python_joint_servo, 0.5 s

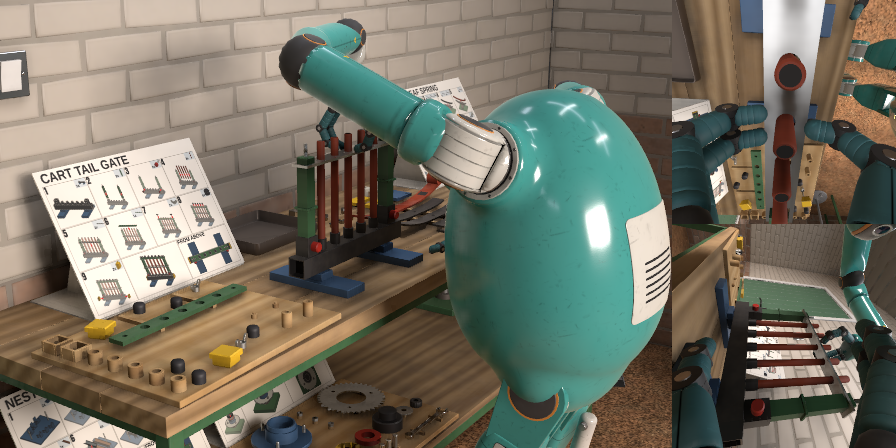R joints 69 80 -124 116 45 70 -10, 287 -174 961, 23 95 21, -23 -16 96, 126, tips 0 -75 146, 12 74 147, -12 74 147. L joints 118 34 -80 82 -67 91 -106, 439 -27 1111, 0 0 -100, -100 -2 0, 31, tips 0 26 130, 12 -22 132, -12 -22 131. Torso joints 483. Base. Camera -721 1568 1523, 58 -77 -28, -80 -60 -1
right.servo_j([1.205, 1.399, -2.167, 2.025, 0.789, 1.229, -0.181])
right.gripper.move(0.126)
right.move_thumb(0.000, -0.075, 0.146)
right.move_index(0.012, 0.074, 0.147)
right.move_middle(-0.012, 0.074, 0.147)
left.servo_j([2.055, 0.589, -1.403, 1.432, -1.171, 1.585, -1.844])
left.gripper.move(0.031)
left.move_thumb(0.000, 0.026, 0.130)
left.move_index(0.012, -0.022, 0.132)
left.move_middle(-0.012, -0.022, 0.131)
torso.move(0.483)
base.move(0.000, 0.000, 0.000)

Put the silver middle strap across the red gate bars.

left.servo_j([2.034, 0.586, -1.411, 1.448, -1.189, 1.563, -1.835])
left.gripper.move(0.016)
left.move_thumb(0.000, 0.016, 0.124)
left.move_index(0.012, -0.013, 0.127)
left.move_middle(-0.012, -0.013, 0.128)
